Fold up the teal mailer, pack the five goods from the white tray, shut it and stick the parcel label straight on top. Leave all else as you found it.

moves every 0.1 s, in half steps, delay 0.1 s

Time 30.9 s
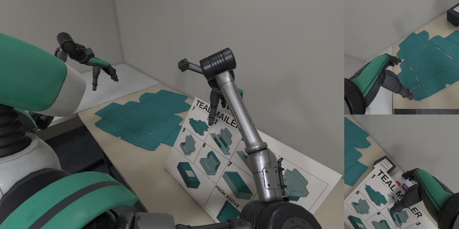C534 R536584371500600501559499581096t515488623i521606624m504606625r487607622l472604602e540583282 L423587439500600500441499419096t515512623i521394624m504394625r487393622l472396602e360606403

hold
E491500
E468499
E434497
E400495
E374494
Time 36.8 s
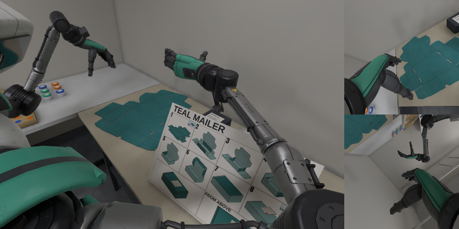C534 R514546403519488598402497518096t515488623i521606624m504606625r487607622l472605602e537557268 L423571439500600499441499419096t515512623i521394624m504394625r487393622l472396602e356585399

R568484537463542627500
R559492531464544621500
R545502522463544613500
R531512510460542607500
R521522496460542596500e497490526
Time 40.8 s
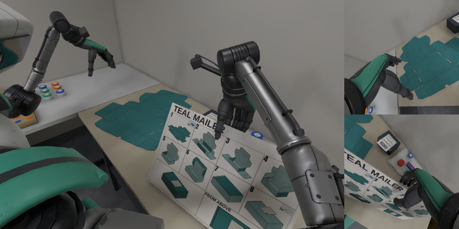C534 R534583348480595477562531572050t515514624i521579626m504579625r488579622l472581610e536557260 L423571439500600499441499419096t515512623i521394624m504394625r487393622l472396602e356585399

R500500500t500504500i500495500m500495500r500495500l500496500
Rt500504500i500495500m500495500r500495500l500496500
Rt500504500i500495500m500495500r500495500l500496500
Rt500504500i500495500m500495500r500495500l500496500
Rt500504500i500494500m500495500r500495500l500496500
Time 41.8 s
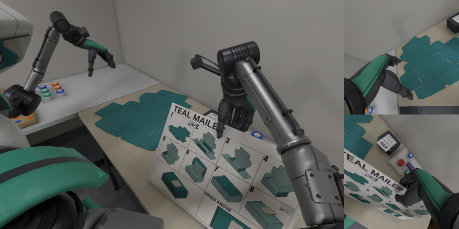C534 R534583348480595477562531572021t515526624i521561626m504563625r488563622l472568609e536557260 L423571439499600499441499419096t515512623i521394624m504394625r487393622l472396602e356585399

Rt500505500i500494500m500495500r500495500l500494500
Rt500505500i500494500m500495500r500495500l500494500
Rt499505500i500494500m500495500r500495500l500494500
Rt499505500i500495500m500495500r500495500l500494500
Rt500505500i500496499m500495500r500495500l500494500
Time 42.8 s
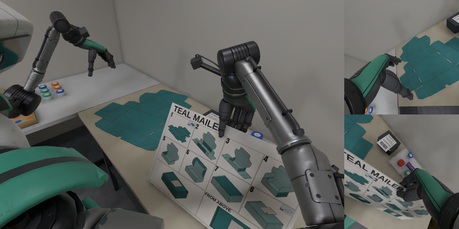C534 R534583348480595477562531572000t515536625i521550625m504551625r487550623l472552610e536557260 L423571439499600499441499419096t515512623i521394624m504394625r487393622l472396602e356585399

Ri499485493m500495497r501494497l502497499
R500498500t503530487i497484493m501494498r501496498l501498499
R505498495m501494498
R513498486t504528487i499483492r501495498l501498499
R523498474t503529487i497483492r501496498l500499500
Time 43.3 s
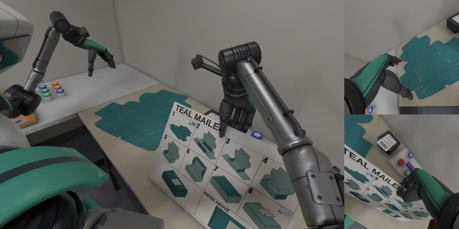C534 R535583347479595477562531572000t516537624i523549625m504550625r487550622l473551609e536557259 L423571440500600499441499419096t515512623i521394624m504394625r487393622l472396602e356585399

R531498465500502498500
R534498459500504498500
R534498459500504500500
R528498469
R520498479
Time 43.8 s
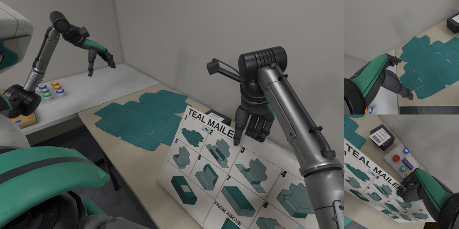C534 R543583338479595477564531570000t516538624i521550626m504550625r488549622l472551609e535556250 L423571439500600499441499419096t515512623i521394624m504394625r487393622l472396602e356585399

R508498489
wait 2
R500500500
Rt503531485i498480491l501499499
R503500496t504538479i497476488m500491495r501496498l501498499
R506498489t504539478i497475487r501495498
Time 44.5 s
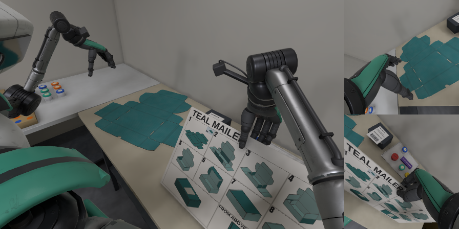C534 R545583336479595477564531570000t516538624i521550626m504550625r488549621l473550609e534556249 L423571439499600499441499419096t515512623i521394624m504394625r487393622l472396602e356585399

R516498479l500499500
R523500472t504540477
R529500463
R535498454
R540498448
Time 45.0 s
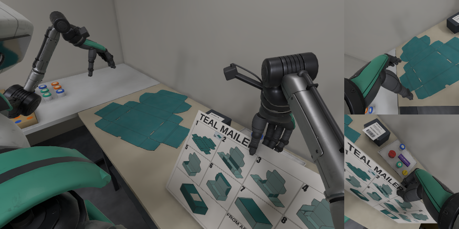C534 R551583328479595477564531570000t516538624i521550626m502549625r488548622l473550609e532556242 L423571439500600499441499419096t515512623i521394624m504394625r487393622l472396602e356585399

R543498445
R545498443
R545498443
R543498445
R538498450
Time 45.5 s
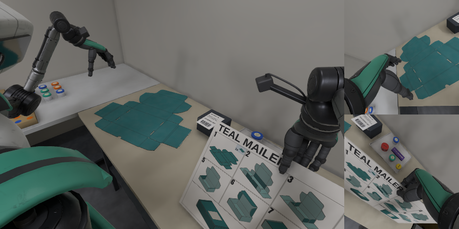C534 R563583314479595477564531570000t516538624i521550626m502549625r488548622l473550609e527555232 L423571439500600499441499419096t515512623i521394624m504394625r487393622l472396602e356585399

R534500457
R527500464
R519498475
R513498484
Rt503539477i497474486m503491494l499499500
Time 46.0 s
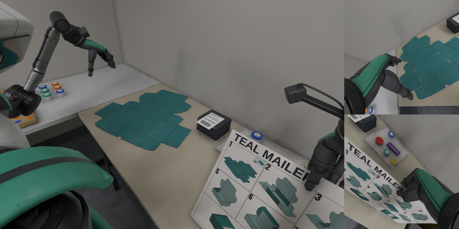C534 R570583306479595477564531570000t516538624i521550626m502549625r488548622l473550609e525554229 L423571439500600499441499419096t515512623i521394624m504394625r487393622l472396602e356585399

hold
R500498500
hold
Rt503539478m502491495l501499500
hold
hold
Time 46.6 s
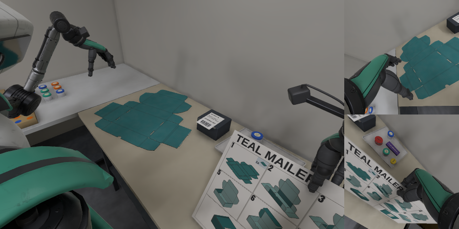C534 R570583305479595477564531570000t515538624i521550626m505549625r488548622l472549609e525554228 L423571439499600499441499419096t515512623i521394624m504394625r487393622l472396602e356585399

R498496500m500492496l501498499
hold
hold
hold
R505498495
R510498490
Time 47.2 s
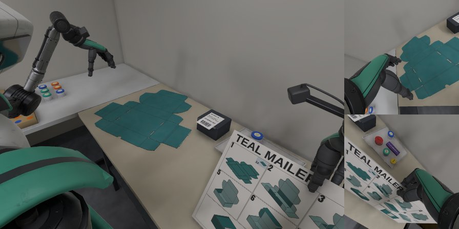C534 R570583305479595477564531570000t515538624i521550626m504549625r488548622l472549609e525554228 L423571439499600499441499419096t515512623i521394624m504394625r487393622l472396602e356585399

R516498479
R524498468
R535498455500502500500
R540500448
R543500443
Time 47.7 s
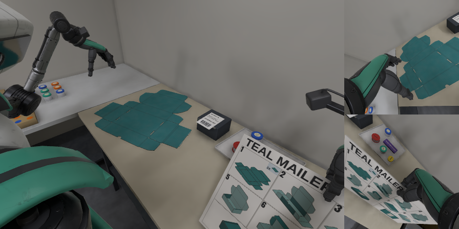C534 R577583298479595477565531570000t515538624i521550626m504549625r488548621l472548609e523553226 L423571439500600499441499419096t515512623i521394624m504394625r487393622l472396602e356585399

R546498439
R548498438
R550498440
R547498442t502539478
R542498447
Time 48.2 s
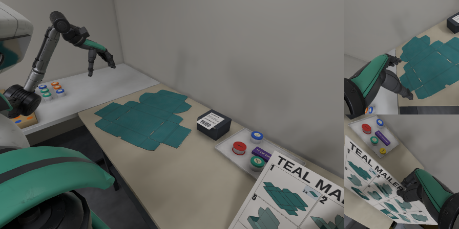C534 R589583282478595477565531570000t515538624i521550626m504549625r488548621l472548609e522553225 L423571439500600499441499419096t515512623i521394624m504394625r487393622l472396602e356585399

R535498454
R529498463
R521498473
R513498484t500530485i498479490m501494497r500497499
Rt500511496i499493497m500498499r500499500l501500500
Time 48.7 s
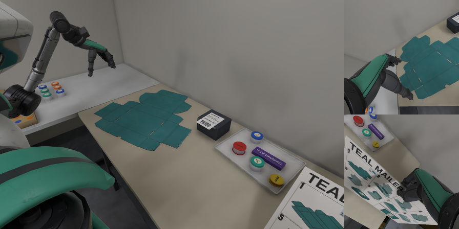C534 R597583272478595477565531570000t515538624i521550626m504549625r488548621l472548609e524553226 L423571439499600499441499419096t515512623i521394624m504394625r487393622l472396602e356585399

R502496498t500499500i500501500m500501500r500501500l500501500
Rt500499500i500501500m500501500r500501500l500501500
Rt500499500i500501500m500502500r500502499l499502500
Rt500498500i500502500m500502500r500503500l500503500
Rt500495499i500508500m500507499r500507500l499506500
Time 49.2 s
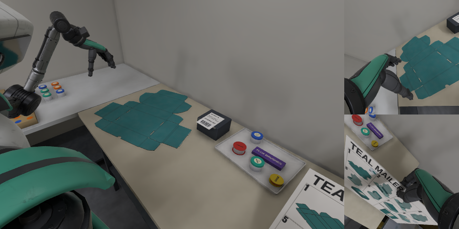C534 R598583272479595477565531570002t515536624i521554626m503552625r488550621l472550609e524553226 L423571439499600499441499419096t515512623i521394624m504394625r487393622l472396602e356585399

Rt500490500i500515500m500512500r500514500l500516501
Rt500486501i500520498m500514500r500518500l500519500
Rt500484500i500517498m501516500r500519500l500517501
Rt500488500i500511499m501515500r500514500l500514500
Rt500494500i500504501r500508500l501510500
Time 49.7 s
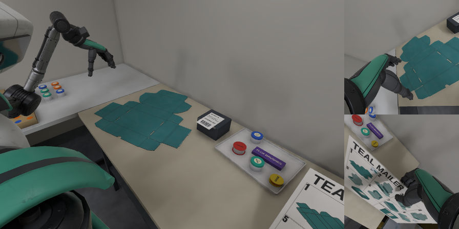C534 R598582272479595477565531570039t515519624i521576624m504571625r487573622l472572610e524553226 L423571439500600499441499419096t515512623i521394624m504394625r487393622l472396602e356585399

hold
R500496500m500501500
R507480507r500501500
R516462515
R521454518
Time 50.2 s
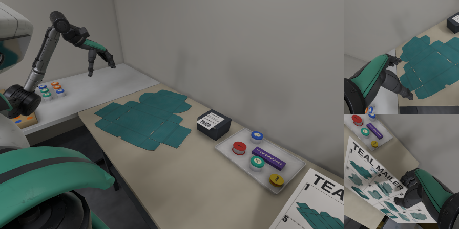C534 R599580273479595477565531570047t515515625i521578626m504578625r487578622l473580609e526553230 L423571439500600499441499419096t515512623i521394624m504394625r487393622l472396602e356585399

R514454523500498500500t500498500i500503500m500502500r500503500l500503500
R486458544500490500500t500492500i500508500m500508500r500508500l500508500
R453464567498484500500
R435474580498480500500
R432484583500480500500l500501500
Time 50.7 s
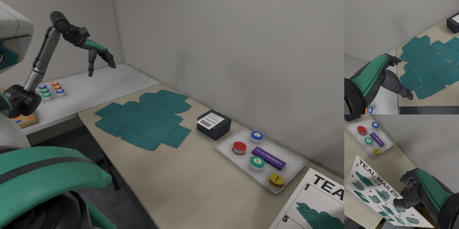C534 R595569284481595475559531574061t515509625i521585626m504585625r487586622l473588609e529554236 L423571439499600499441499419096t515512623i521394624m504394625r487393622l472396602e356585399

R432496585500482500500
R432502585502484500500
R432508583502482502500
R430510583504482503500l500501500
R430514583504482501500
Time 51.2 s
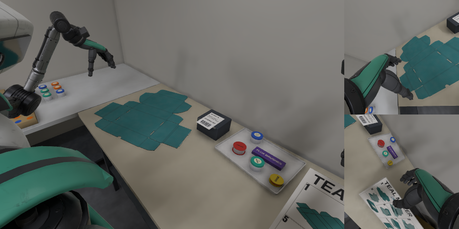C534 R577569306486595473546531583063t515508625i521586626m504586625r487586622l472589609e531555239 L423571439499600499441499419096t515512623i521394624m504394625r487393622l472396602e356585399

R430518581506484499500
R431524579506484499500e507502516
R431528577508482499500l500502499
R431530575510482500500
R431536575510482500500l499502499
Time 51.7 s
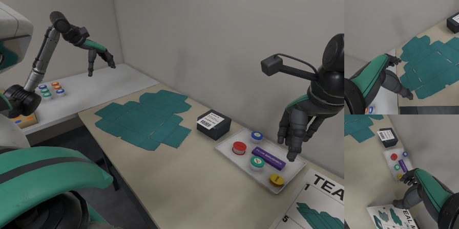C534 R559575327491597476532526591063t515507625i521586626m504586625r487586622l473588610e533557244 L423571439499600499441499419096t515512623i521394624m504394625r487393622l472396602e356585399

R432540573513482498500
R432542571513482498500
R433546567514482499500
R431548567516482499500
R431548565517482497500
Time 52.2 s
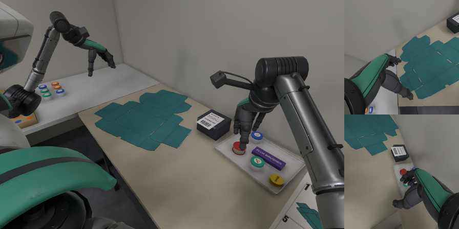C534 R541586346496599485517515597063t515507625i521586626m504586625r487586622l473587610e534561249 L423571439499600499441499419096t515512623i521394624m504394625r487393622l472396602e356585399

R430548562519482497500
R430550560519482497500e503518519
R430552560521482498500
R428550560521482498500
R433548555521482498500
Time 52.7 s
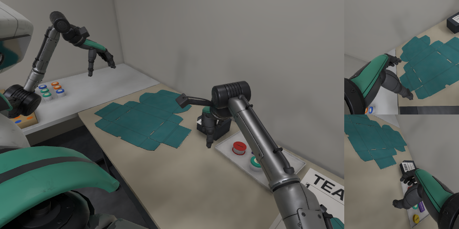C534 R522599363499600501500499600063t515507625i521586626m504586625r487586622l473587610e535567256 L423571439499600499441499419096t515512623i521394624m504394625r487393622l472396602e356585399

R457530533513488498500
R486512512
R500500500502500500500
hold
B500501500
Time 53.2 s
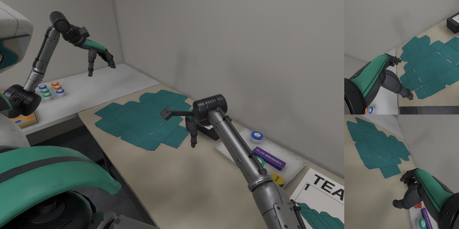C534 R514604369500600509493491599063t515507625i521586626m504586625r487586622l473587610e535570258 L423571439499600499441499419096t515512623i521394624m504394625r487393622l472396602e356585399

R500500500 B503507502
B508519505
B513533509
B518545512
B521553514
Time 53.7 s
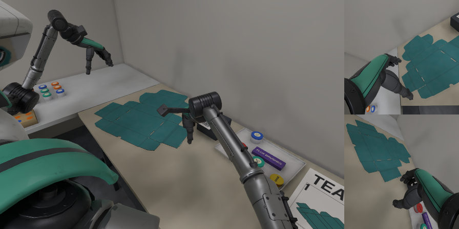C534 R508604379499600509491491599063t515507625i521586626m504586625r487586622l473587610e528570272 L415571447499600500442499418096t515512623i521394624m504394625r487393622l472396602e347585409

B522557515
B522556515
B521552514
B518545512
B514535509
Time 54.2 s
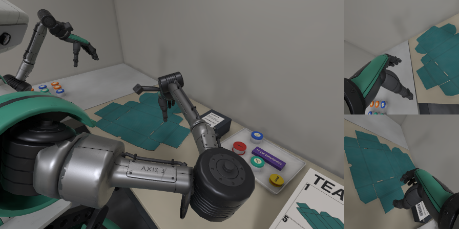C534 R486604410499600508486492599063t515507625i521586626m504586625r487586622l473587610e513570303 L390571474500600499447499415096t515512623i521394624m504394625r487393622l472396602e325585430

B508521506
L505494491502500501500
L507494489
L506494491
hold
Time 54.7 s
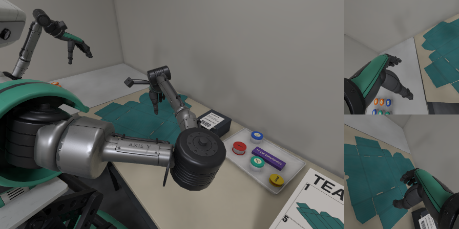C534 R481604417499600509485491598063t515507625i521586626m504586625r487586622l473587610e510570309 L383571480500600500448500415096t515512623i521394624m504394625r487393622l472396602e320585434

hold
hold
hold
hold
E506501
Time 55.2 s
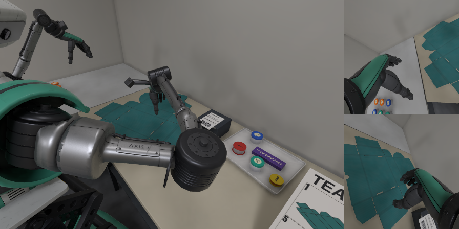C534 R480604418499600509485491598063t515507625i521586626m504586625r487586622l473587610e510570309 L383571480500600499448499415096t515512623i521394624m504394625r487393622l472396602e320585434

E526504
E558509
E592514
E616517
E624518
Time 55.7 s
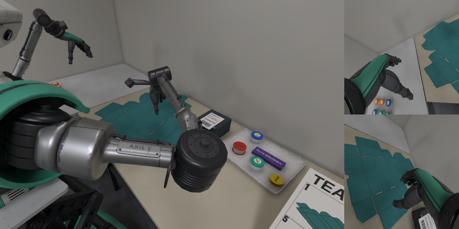C534 R480604418499600509485491598063t515507625i521586626m504586625r487586622l473587610e510570309 L383571480500600499448499415096t515512623i521394624m504394625r487393622l472396602e320585434

E614517
E586513
hold
hold
hold
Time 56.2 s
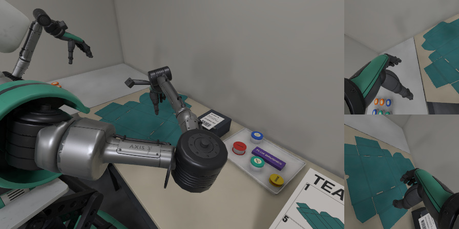C534 R480604418499600509485491598063t515507625i521586626m504586625r487586622l473587610e510570309 L383571480500600499448499415096t515512623i521394624m504394625r487393622l472396602e320585434

hold
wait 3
Ri500501500l500502499
Rt500497500i499505500m500491498r500496499
Rt500490500i497512500m500474486r500481492l501490501
Rt500484499i496516499m501464467r501460473l505464491
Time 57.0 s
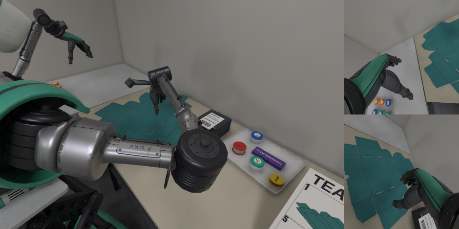C534 R480604418499600509485491598064t515504625i520592626m504574621r487579619l474582611e510570309 L383571480500600500448499415096t515512623i521394624m504394625r487393622l472396602e320585434

Rt500484498i496514498m502470457r502462456l506455467
Rm502485470r500477457l503469451
Rr501493474l500492461
Rm500498493r501499490l500501484
Rm500500495r501500496l500502495
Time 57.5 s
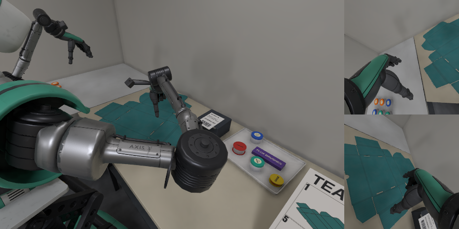C534 R480604418499600509485491598071t515488623i516605624m506544578r490540568l478539563e510570309 L383571480500600500448499415096t515512623i521394624m504394625r487393622l472396602e320585434

Rm500500496l501500498
Li499500500m500508500r500502501
Rl500500499 Li497500500m500530494r500525500l501510505
Rl500500499 Li495500500m501553474r501555484l504540505
Li495500500m502550454r502559458l507562483
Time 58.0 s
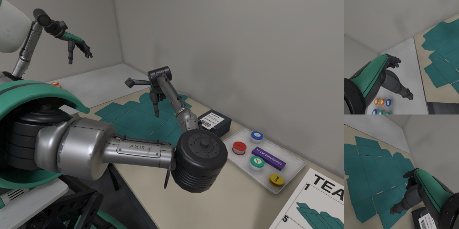C534 R480604418499600509485491598071t515488623i516605624m506544574r490540566l478539560e510570309 L383571480500600499448499415086t515512623i518395624m504427617r488423620l473411609e320585434

Lm502529458r502537446l506551456
Lm501509476r501512463l503523457
Lr501501485l500502474
Lm500500498r500499497l500500494
Lm500500499r500500498l501500498
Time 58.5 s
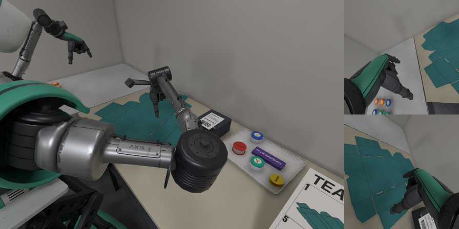C534 R480604418499600509485491598071t515488623i516605624m506544574r490540566l479539560e510570309 L383571480500600500448499415072t515512623i515395624m506456575r490460567l478461562e320585434

Re497518502 Lr500500499l501500498
Re492538505
R498500501e486552508
Re483556511
Re480560513
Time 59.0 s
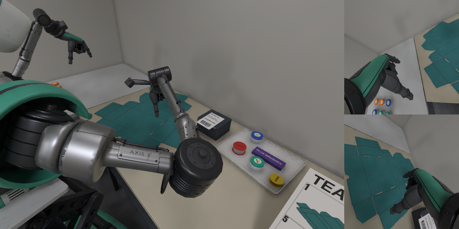C534 R480604418499600509485491598071t515488623i516605624m506544574r490540566l479539560e507580311 L383571480500600499448499415072t515512623i515395624m506456575r490460566l479461560e320585434

Re476564518
R497500499499498498500e470566521
Re464568525
R498498501e457570529
Re452570532
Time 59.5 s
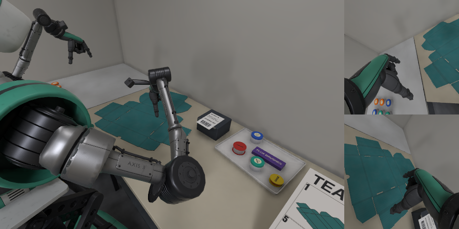C534 R480604418499600509485491598072t515488623i516605624m506544574r490540566l479539560e499597316 L383571480500600500448499415072t515512623i515395624m506456575r490460566l479461560e320585434

Re457556529
hold
hold
hold
R486522516499484498500t500504501i500499500 L520526506499516498500t500499500i500504501e487500494
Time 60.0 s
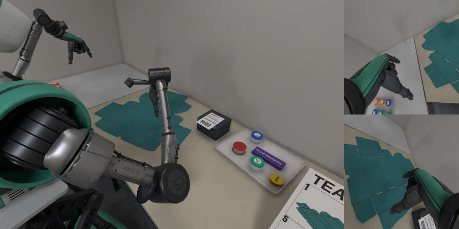C534 R480604418499600508485492598072t515488623i516605624m506544574r490540566l479539560e493604320 L383571480500600500448499415072t515512623i515395624m506456575r490460566l479461560e320585434

R474544535497470499500t500511502i499494502 L542554514499532498500t500494502i500512502e488508491
R467554546497464499500i499491501 L552568519498538497500t500488501i500517497e499520491
R467554546497462499500i500492501 L552568519498540497500t500486500i500514494
R467554542496462498500t500504500i500495500 L553568517499540494500t500489498i500511488
R468554539496462498500t500501500i500498500 L553568514500538493500t500491493i501511486
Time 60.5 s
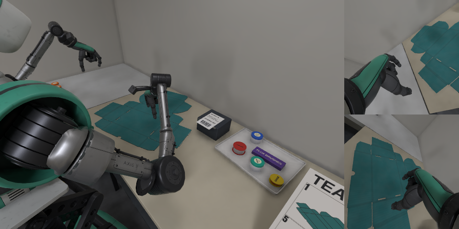C534 R473617428499600504455496589055t515499625i515595625m506544574r490540566l479539560e490606329 L395587485501600497424500436046t515497624i515416618m506456575r490460566l479461560e321589432

R468554539497462499500t500511501i500488501m500500499r500500499l500500499 L553568514500538493500t500489486i500504492
R468556539499464498500t500501500i500498500m499500500r499500500 L552570515500540493500t501490485i501503495e541530494
R469558538499464498500t500509500i500491500m500500499r500500499 L552572515500538493500t500491493i500501499e543530494
R473560533499466498500t500497499i500504499m500500501r500500501 L553574514500538493500t500490501i502512495m500500498r500500498l500499498
R483558518499478498500t500497499l501500500 L552574512503538493500t500498497i500502499m500500499r500499500l500499500
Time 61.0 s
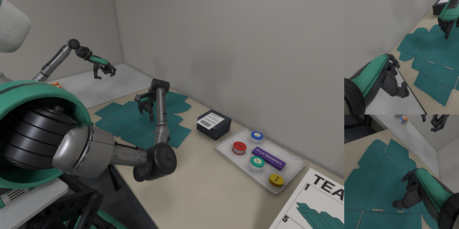C534 R464633438500600501428499570043t515507625i515587626m506544574r490540566l478539559e484606342 L409606489506600496406504466026t516481610i516426608m506456574r490460566l479461559e331596431

R494548506 L553574510505538492500t501493495i501506498m500500499r500500499l500500499
R501538497 L551574506504538491500t500503496i499495501m500500501r500500501l500500501
R501528497 L551574506504538491500
R500526500500500500500 L549578507505538492500
R502532499 L548582505506538491500
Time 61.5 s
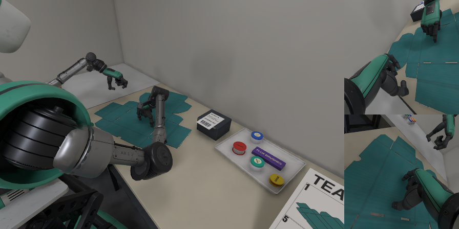C534 R463640439500600502426498567051t516501624i515591625m506544575r490540567l479539559e483607342 L422626490511599495401511500026t516482607i516425607m506456574r490460566l479461560e344598432

R502534499 L545586505506536491500
Rt499501501 L539584506507534493500
Ri500503501 L525554506504522495500
Rt499502501 L510520505
hold
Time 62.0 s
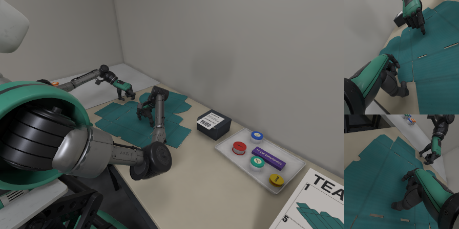C534 R463640439500600503425498567051t516500624i515589626m506544575r490540567l479539559e482607342 L430641490516599496404517524027t516482607i516424607m506456574r490460566l479461560e357594432

Rt498502500i499505499 L500502504
Rt499506501i500499500m500500499r500500499
Rt500513501i501490500m500500497r500500497l500500498
Rt500520500i501483500 L501504506
Rt500516500i501487500m500500497r500500497l501500497 L503506508
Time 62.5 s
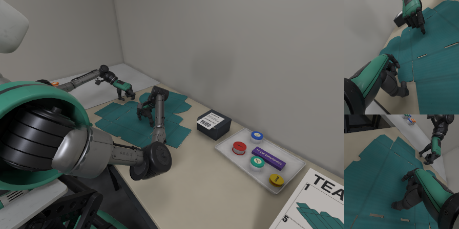C534 R463640439500600503426498567051t516500625i515589626m506544572r490540564l479539558e482607342 L430641491516599496404516523027t516482607i516424607m506456574r490460566l479461560e356595432

Rt500514500i501490500m500500497r500500497 L504504510
Rt500511500i501492500m500500497r500500497l501501497
Rt499508500i500495500m500500497r500500497
Rt499507501i500497501m500500497r500500497l500500498
Rt499505501i500499501m500500497r500501498l500501499 L502504503
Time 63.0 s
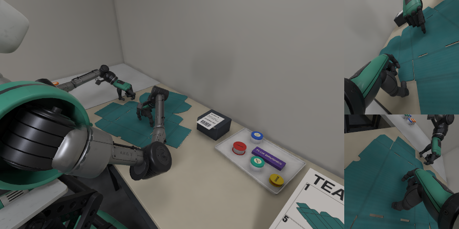C534 R463640439500600503426498567050t516501624i515589625m506544568r490540560l479540554e482607342 L430642491516599496404517523027t516482607i516424607m506456574r490460566l479461560e357594433

Rt499504501m500500499r500502500l500501500 L502516503
Rt499503500i500501500m500500502r500501501l500500502 L502530503
Rm500500503r500500502 L504530502
Rt499502500m500500504r500500503l500499502 L504522502
Rl500500502 L507512500
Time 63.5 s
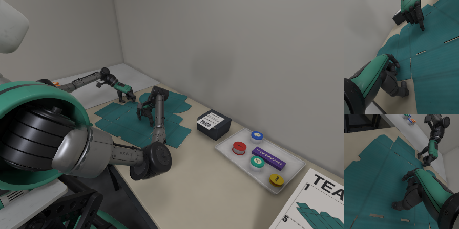C534 R463640439500600503426498567050t516501624i515589626m506544569r491541561l479540556e482607342 L430646491516599496404517523027t516482606i516424607m506456574r490460566l479461560e359594432

Rm500500502r499500502l500500502 L512508497
Ri500501500 L516508495
Rm500500501r500499501 L516508495
Rm500500501 L514506496
Rm500500501r500500501 L512506497
